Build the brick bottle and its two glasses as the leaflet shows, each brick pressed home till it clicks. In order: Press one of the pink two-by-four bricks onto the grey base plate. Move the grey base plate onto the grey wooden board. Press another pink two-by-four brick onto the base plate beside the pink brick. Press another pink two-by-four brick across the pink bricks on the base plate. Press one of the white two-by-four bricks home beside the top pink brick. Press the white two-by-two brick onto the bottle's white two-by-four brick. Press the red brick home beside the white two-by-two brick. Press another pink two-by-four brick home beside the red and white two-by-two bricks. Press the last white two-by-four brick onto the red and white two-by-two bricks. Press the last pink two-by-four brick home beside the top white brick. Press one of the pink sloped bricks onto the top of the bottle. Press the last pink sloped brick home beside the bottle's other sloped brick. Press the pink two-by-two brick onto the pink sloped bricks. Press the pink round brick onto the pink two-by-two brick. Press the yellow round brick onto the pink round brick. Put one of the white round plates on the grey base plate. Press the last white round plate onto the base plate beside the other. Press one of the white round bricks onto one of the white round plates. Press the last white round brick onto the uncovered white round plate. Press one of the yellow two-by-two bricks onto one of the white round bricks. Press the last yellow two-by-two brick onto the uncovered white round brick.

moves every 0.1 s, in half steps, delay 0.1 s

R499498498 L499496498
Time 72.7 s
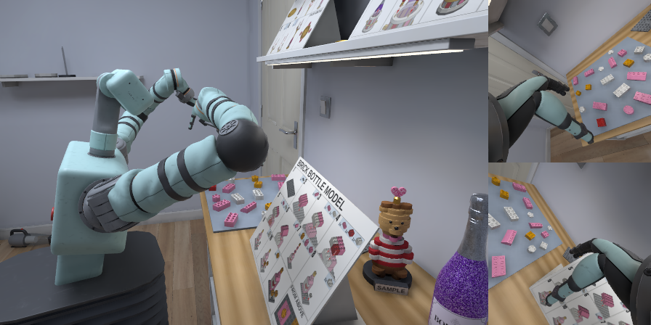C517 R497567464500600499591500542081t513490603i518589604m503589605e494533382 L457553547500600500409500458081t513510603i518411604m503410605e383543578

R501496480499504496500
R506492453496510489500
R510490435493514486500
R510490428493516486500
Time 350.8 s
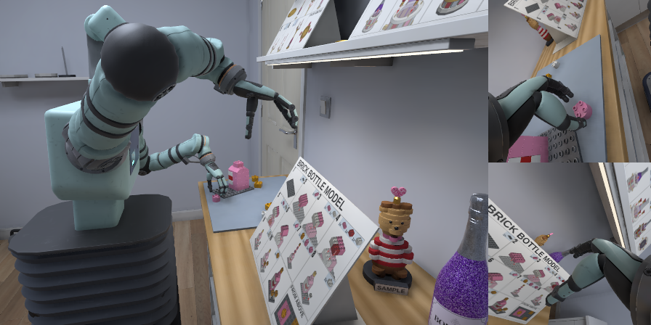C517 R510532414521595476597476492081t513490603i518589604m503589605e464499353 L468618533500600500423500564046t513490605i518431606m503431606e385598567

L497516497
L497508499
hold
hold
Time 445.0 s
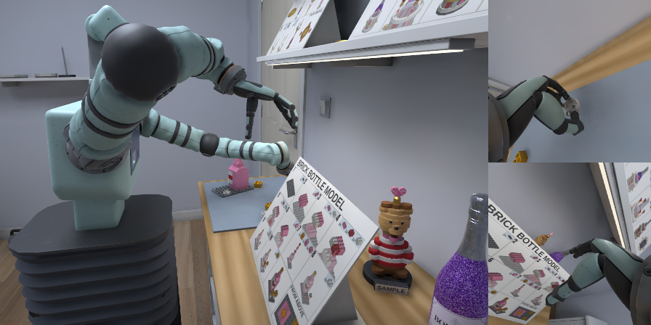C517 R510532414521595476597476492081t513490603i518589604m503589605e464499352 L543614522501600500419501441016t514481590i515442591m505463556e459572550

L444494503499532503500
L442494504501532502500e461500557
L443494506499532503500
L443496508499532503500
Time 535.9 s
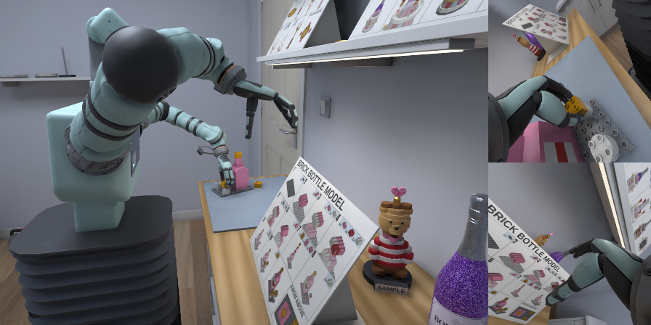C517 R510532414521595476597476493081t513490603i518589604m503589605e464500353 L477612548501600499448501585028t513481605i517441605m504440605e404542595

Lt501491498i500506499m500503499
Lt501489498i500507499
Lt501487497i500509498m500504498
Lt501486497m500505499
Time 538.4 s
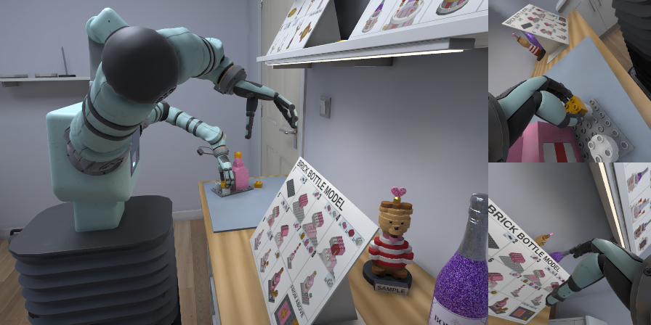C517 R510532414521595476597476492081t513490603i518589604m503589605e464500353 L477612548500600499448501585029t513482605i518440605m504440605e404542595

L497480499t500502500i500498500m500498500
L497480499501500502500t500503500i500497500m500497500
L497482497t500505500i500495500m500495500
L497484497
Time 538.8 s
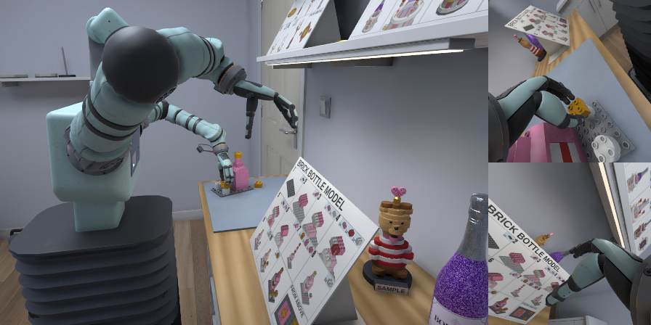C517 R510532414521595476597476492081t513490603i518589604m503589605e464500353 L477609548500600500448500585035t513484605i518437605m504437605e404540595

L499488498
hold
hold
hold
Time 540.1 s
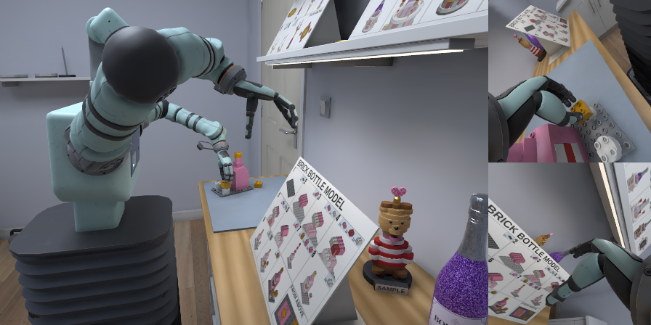C517 R510532414521595476597476492081t513490603i518589604m503589605e464500353 L477607548499600500448499585018t513476605i518446605m504446605e404539595

Lt500495500i500505500m500505500
Lt500495500i500505500m500505500
Lt500495500i500505500m500505500
Lt500495500i500506500m500505500
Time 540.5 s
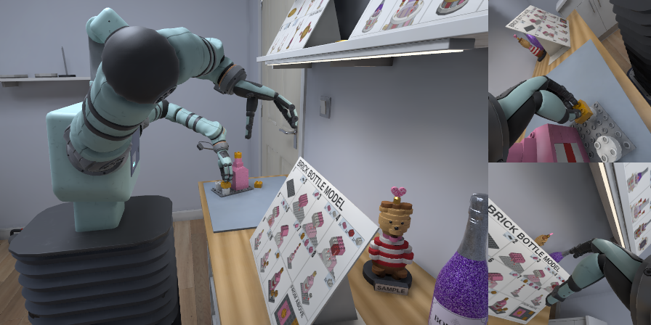C517 R510532414521595476597476493081t513490603i518589604m503589605e464500353 L477607548499600500448499585006t513471605i518452606m504452605e404539595

Lt500495500i500506500m500505500
Lt500495500m500505500
Lt500498499m500501499
Lt501488496i499509497m500504498
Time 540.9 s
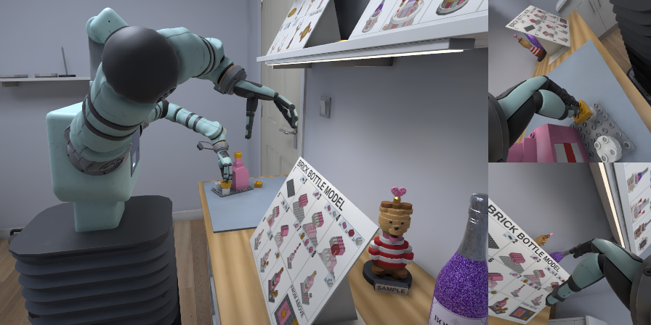C517 R510532414521595476597476492081t513490603i518589604m503589605e464500353 L477607548499600500448499585000t513466605i518457606m504457605e404539595

Lt503475488i498518492m500508496
Lt505464477i497525485m501513493
Lt507464475i497526483m501512493
Lt507469479i497523486m502510494
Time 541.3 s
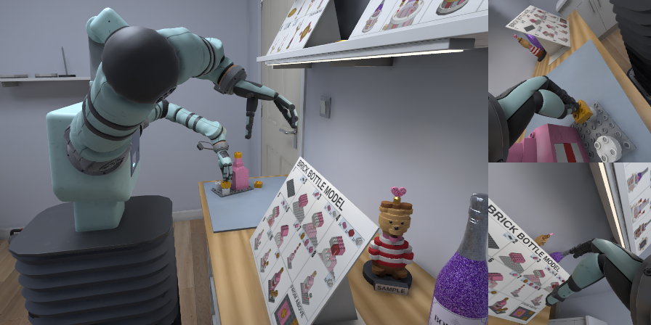C517 R510532414521595476597476492081t513490603i518589604m503589605e464500353 L477607548499600500448499585000t511459602i517463604m503460604e404539595

L499502498t508468478i497522486m501512493
L499506498
L497506499t505481490i498512493m501507496
L496506499t504483492i498511494m500506497
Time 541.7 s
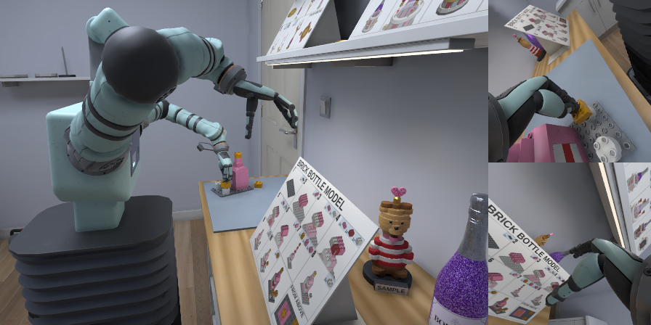C517 R510532414521595476597476493081t513490603i518589604m503589605e464500353 L477609548499600500448499585000t511459602i518462604m503460604e404540595

L496510499t504484492i498510494
L497514499t507471481i496521487m502510495
L498516501t506475485i497518490m502508496
L496518501t505480489i497515492m502506497
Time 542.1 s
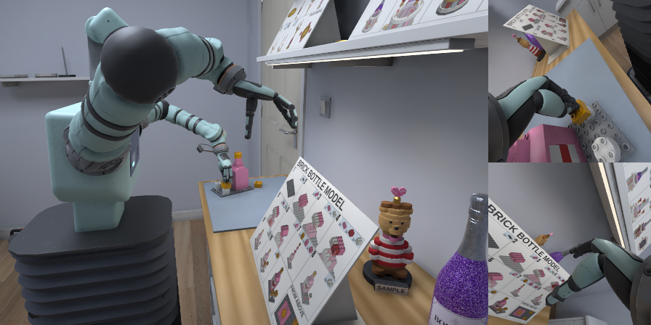C517 R510532414521595476597476492081t513490603i518589604m503589605e464500353 L477610548500600500448500585000t511458602i518463604m503462603e404541595

L496518501t504485492i498511494m501504499
L498518501t504487494i498510495m501503500
Lt504485493
Lt504484492i498511494m501503499
Lt503488495i498508496m500501500
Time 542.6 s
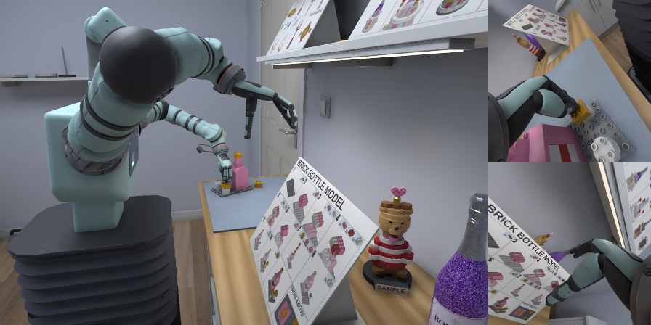C517 R510532414521595476597476492081t513490603i518589604m503589605e464500353 L477610548500600501448500585000t512459603i518463604m504463603e404542595

Lt502493498i499505498m500500501
Lt501498499i499502499m500498501
hold
hold
Lm500499502
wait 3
L498510501
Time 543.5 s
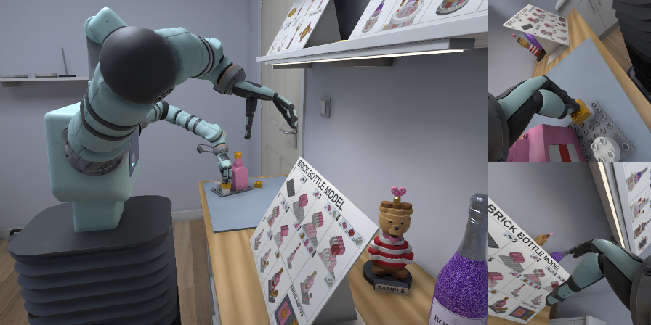C517 R510532414521595476597476492081t513490603i518589604m503589605e464500353 L477610548500600501448500585000t512460602i518464603m504463602e404542595

L497500499
L497490499
L497482499
L497484499t501500501i499499501m500498501
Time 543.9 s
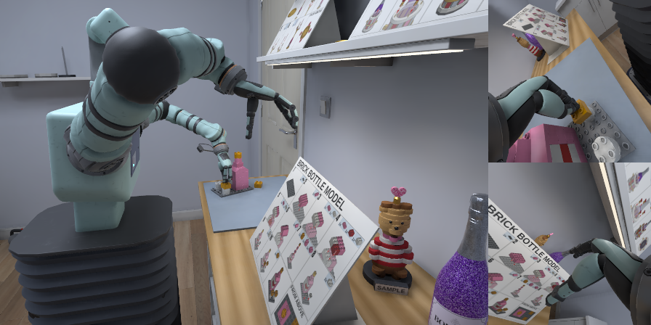C517 R511532414521595476597476493081t513490603i518589604m503589605e464500353 L477609548499600500448499585000t512460603i518462604m504462604e404540595

Lt501499500i499499500
Lt501500501
Lt502496499i499503499m500500499
Lt502495498i499504498m500501499
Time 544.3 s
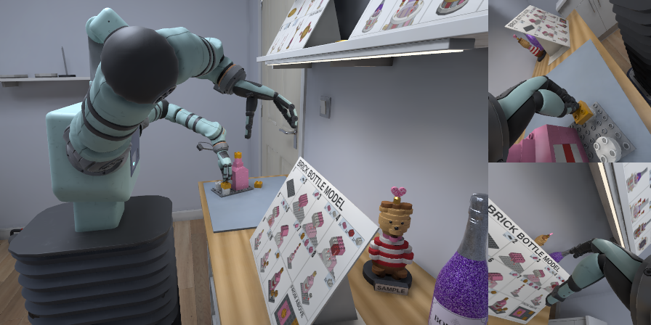C517 R510532414521595476597476492081t513490603i518589604m503589605e464500353 L477608548499600500448499585000t511459603i518460605m503460604e404540595

Lt502497499i500504499m500501500
Lt502496498i500504498
L497488499
L497464497t502507501i500495501m500492501
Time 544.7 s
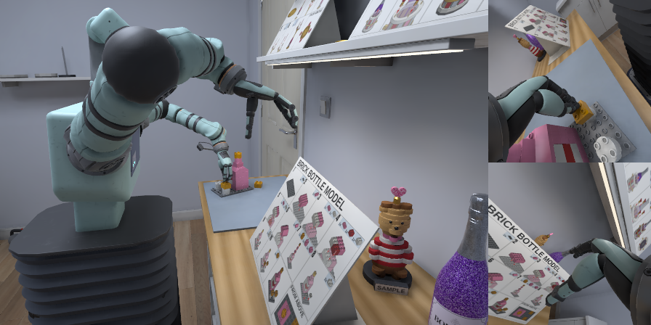C517 R510532414521595476597476493081t513490603i518589604m503589605e464500353 L477607548499600500448499585000t512458603i518461604m503460604e404539595

L500440494t501523503i500481503m499483502
L507422489t502528503i501473502m500475502
Re503502501 L522416486t501530503i500479501m500481501e516472496
L544424482i499486498m501486499
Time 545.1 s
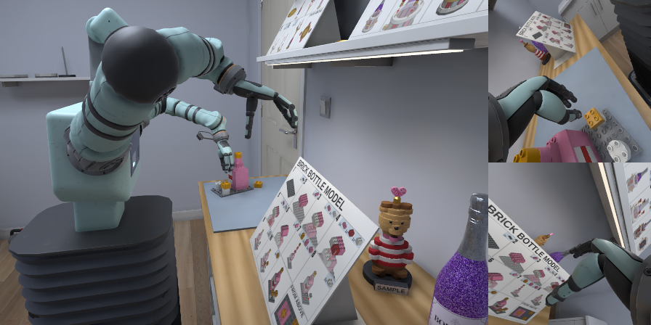C517 R510532414521595476597476492081t513490603i518589604m503589605e464500353 L479592546499600501448499585032t513482605i519438607m503438606e404533595

L560440483500504500500t500508499
L563464497501516497500t500503499
L560480508502526495500
L557488516502532493500
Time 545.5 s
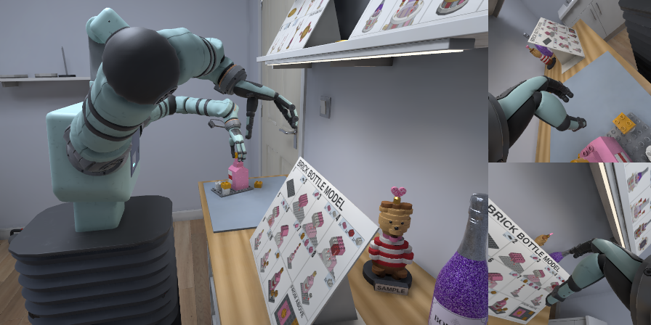C517 R511532414521595476597476493081t513490603i518589604m503589605e464500353 L493583545501600501458499591046t513490604i518431605m504431605e417537593

L556492520502532493500
L556494525502532493500
L553498530502532493500
L551504535504532492500
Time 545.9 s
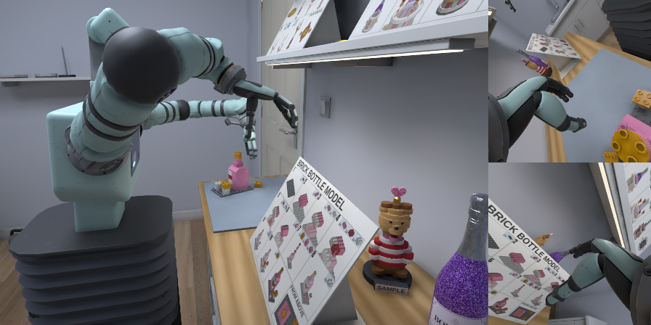C517 R510532414521595476597476493081t513490603i518589604m503589605e464500353 L505582551505600500482501598046t512490604i518431605m504431605e431543588

L546508539504532492500
L534514547502532495500
L521522552502532495500
L511528554502532493500
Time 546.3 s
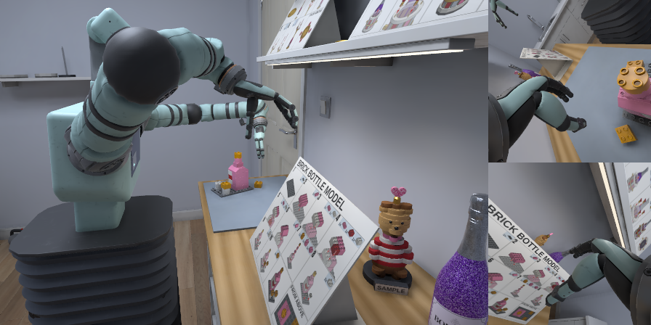C517 R511532414521595476597476493081t513490603i518589604m503589605e464500353 L514586561510600499507500600046t512490604i518431605m504431605e442546581

L502534552502530493500
L495546544502526495500
L490560531501520497500e520542474
L486576516501510497500
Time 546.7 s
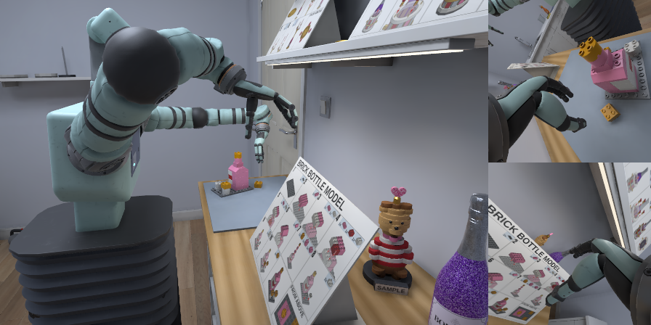C517 R510532414521595476597476493081t513490603i518589604m503589605e464500353 L514596570513599496527501596046t512490604i518431605m504431605e448551576

L482582504
L485564501
L489542500
L493518498
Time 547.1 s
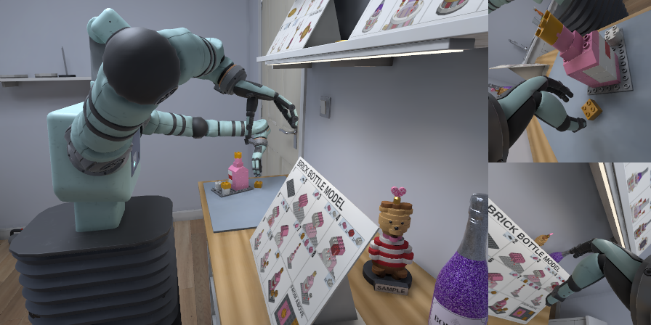C517 R510532414521595476597476492081t513490603i518589604m503589605e464500353 L512611571514599496528500596046t512490604i518431605m504431605e446560575

hold
hold
hold
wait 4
L497510497
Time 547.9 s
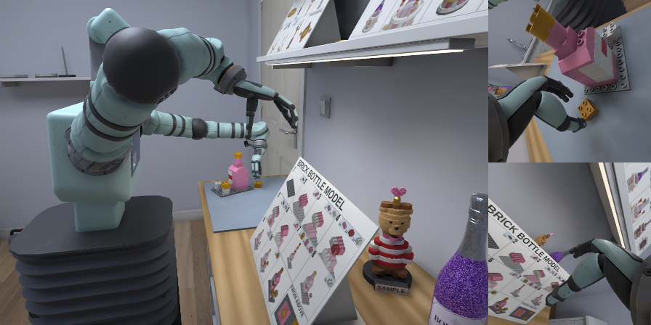C517 R510532414521595476597476492081t513490603i518589604m503589605e464500353 L512612571514599496527500596046t512490604i518431605m504431605e446560575

L496524495
L494534496500502500500
L495538498
L497528497
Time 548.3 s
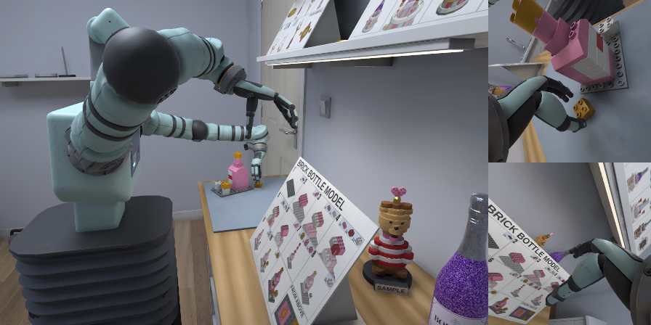C517 R510532414521595476597476492081t513490603i518589604m503589605e464500353 L511618570513599496528500596046t512490604i518431605m504431605e447563573

L497516497
L495506498
L497500497500502500500
L497496499
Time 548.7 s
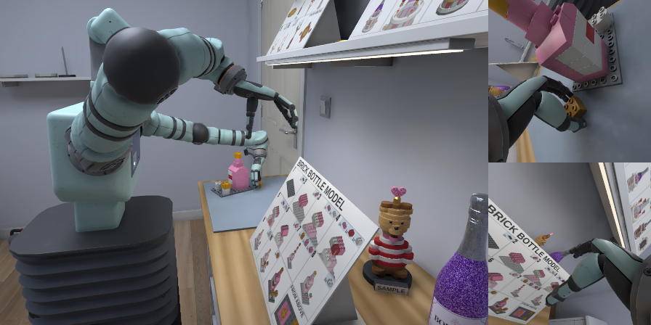C517 R510532414521595476597476492081t513490603i518589604m503589605e464500353 L511622570513599496528500596046t512490604i518431605m504431605e448565572

hold
hold
hold
Lt500494500i500506500m500505500
Li500510500m500510500
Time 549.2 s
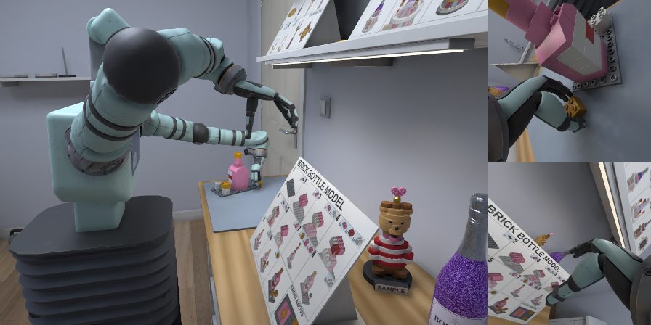C517 R511532414521595476597476492081t513490603i518589604m503589605e464500353 L511622570513599496529500596044t513489604i518432605m504432605e448565572

Li500505500m500505500
Lt500496500i500504500m500505500
Lt500496500i500503500m500503500
Lt500496500
Lt500494499i500503499
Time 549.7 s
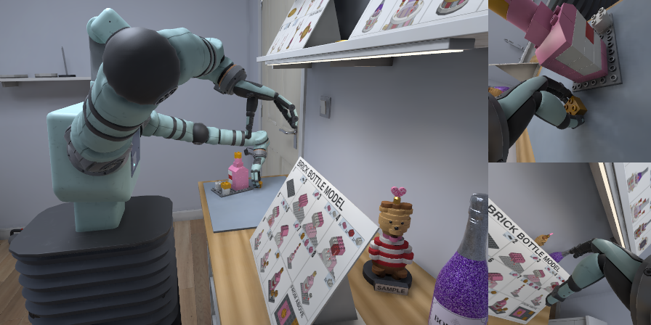C517 R510532414521595476597476492081t513490603i518589604m503589605e464500353 L511622570513599496529500596031t513483604i518440605m504440605e448565572

Lt502480495i499511497m500506498
Lt503470489i499519494m500510496
Lt503473491i499517495
Lt502476492m500510497
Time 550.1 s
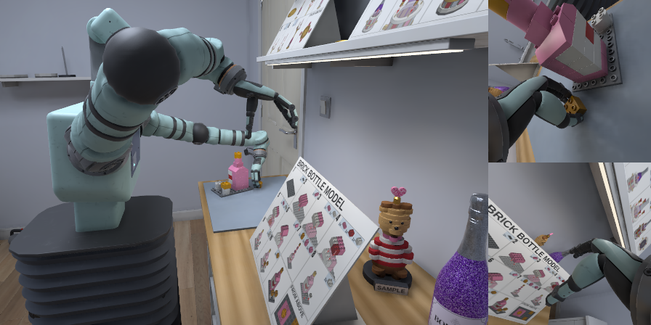C517 R510532414521595476597476492081t513490603i518589604m503589605e464500353 L511622570513599496529500596026t513480604i517441605m503441605e448565572

Lt502479494i500515497m500509498
Lt501483495i500512497m501507498
Lt501487497i501509498m501505499
Lt500491498i500506499m500504499
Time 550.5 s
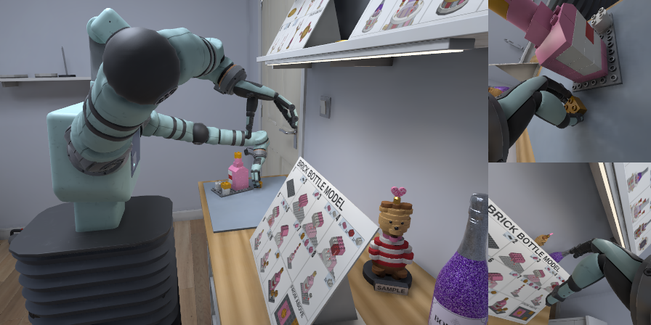C517 R510532414521595476597476492081t513490603i518589604m503589605e464500353 L511622570513599496529500596026t513480604i517442605m503441605e448565572

Lt500495499i500504499m500502499
Lt500496499i500502499
Lt500497499
Lt500494499
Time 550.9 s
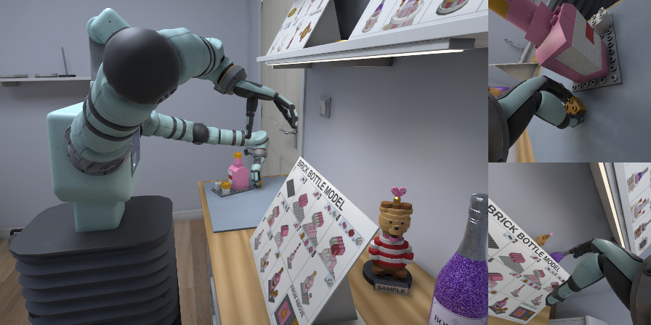C517 R510532414521595476597476492081t513490603i518589604m503589605e464500353 L511622570513599496529500596028t513482604i518441605m504441605e448565572

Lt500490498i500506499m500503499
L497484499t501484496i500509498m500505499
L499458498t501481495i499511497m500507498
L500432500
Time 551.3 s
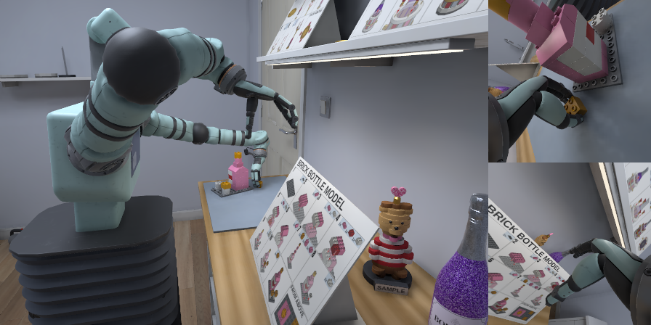C517 R511532414521595476597476492081t513490603i518589604m503589605e464500353 L511620570513599496529500596027t512481604i518442605m504441605e447563573

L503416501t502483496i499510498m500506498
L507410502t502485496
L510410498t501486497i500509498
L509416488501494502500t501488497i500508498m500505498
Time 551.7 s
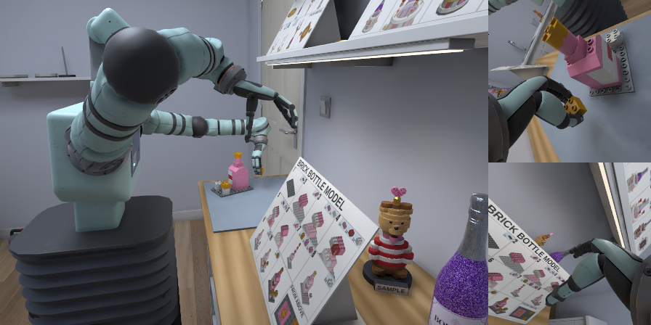C517 R510532414521595476597476492081t513490603i518589604m503589605e464500353 L513602570513599496529500596027t513481604i517442605m503442605e447554576

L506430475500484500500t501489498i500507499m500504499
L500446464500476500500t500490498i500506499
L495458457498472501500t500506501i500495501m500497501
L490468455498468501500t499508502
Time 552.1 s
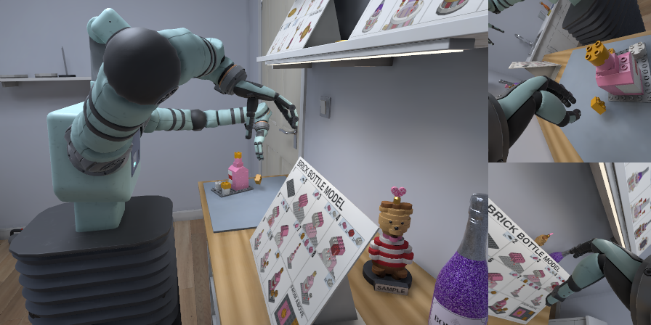C517 R511532414521595476597476492081t513490603i518589604m503589605e464500353 L514588565513599499516499599013t513472602i517448604m503445604e443550580

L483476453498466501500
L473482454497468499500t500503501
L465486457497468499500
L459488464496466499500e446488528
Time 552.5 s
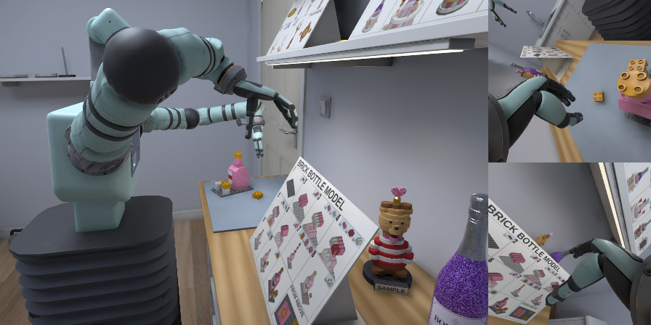C517 R511532414521595476597476492081t513490603i518589604m503589605e464500353 L511584556513599502494499600025t512479604i517442605m503442605e436550585

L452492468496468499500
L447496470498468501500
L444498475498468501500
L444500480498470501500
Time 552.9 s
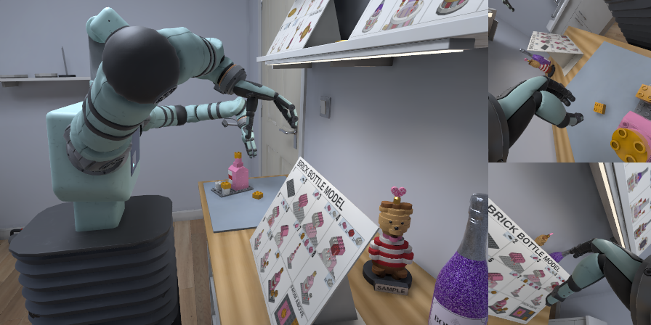C517 R510532414521595476597476492081t513490603i518589604m503589605e464500353 L500582548512599504467500594026t513480604i517442605m503442605e419546592

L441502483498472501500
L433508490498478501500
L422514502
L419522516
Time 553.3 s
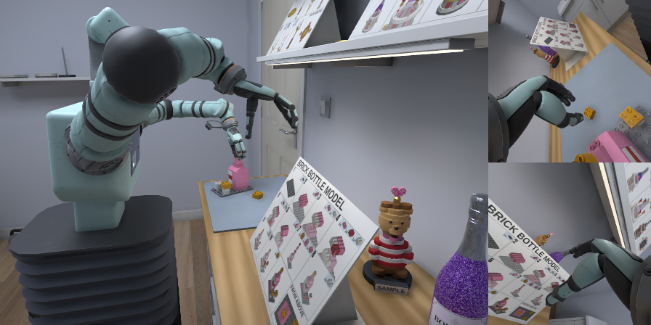C517 R511532414521595476597476493081t513490603i518589604m503589605e464500353 L486584545512599506450501586026t513480604i517442605m503442605e403537595

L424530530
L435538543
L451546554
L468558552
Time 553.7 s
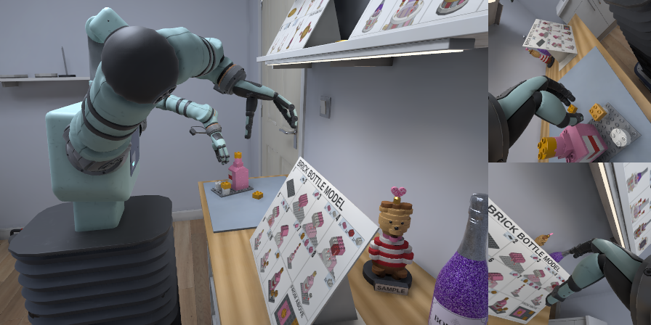C517 R510532414521595476597476492081t513490603i518589604m503589605e464500353 L471592553512599505450501586026t513480604i517442605m503442605e390524593

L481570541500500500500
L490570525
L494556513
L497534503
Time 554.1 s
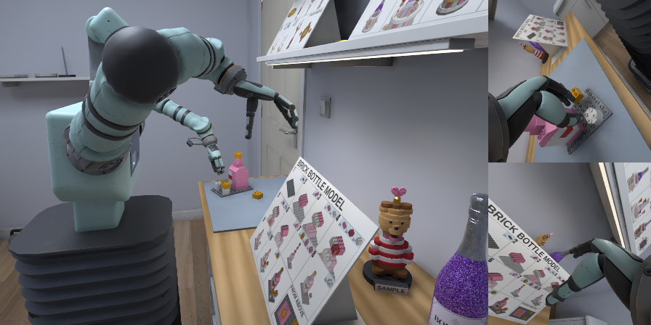C517 R511532414521595476597476492081t513490603i518589604m503589605e464500353 L468605561512599505450502586026t513480604i517442605m503442605e389530594

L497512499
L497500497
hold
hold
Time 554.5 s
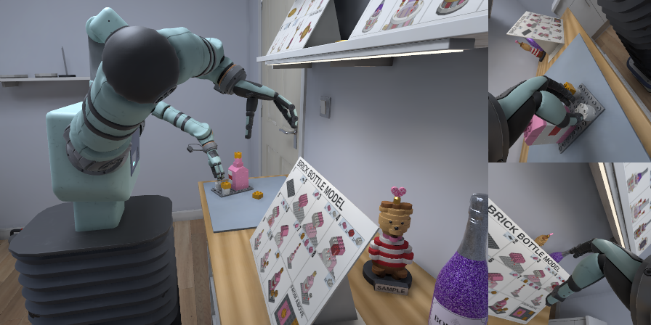C517 R510532414521595476597476493081t513490603i518589604m503589605e464500353 L467610561512599505450501586026t513480604i517442605m503442605e390534595

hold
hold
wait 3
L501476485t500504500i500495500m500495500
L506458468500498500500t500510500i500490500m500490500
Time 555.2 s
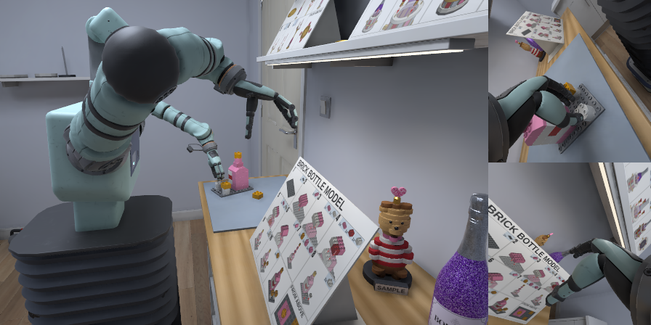C517 R510532414521595476597476493081t513490603i518589604m503589605e464500353 L467610561512599505450501586026t513480604i517442605m503442605e390533595

L510468458501490502500
L512484455499480503500
L513492459498472501500
L511496464498468501500
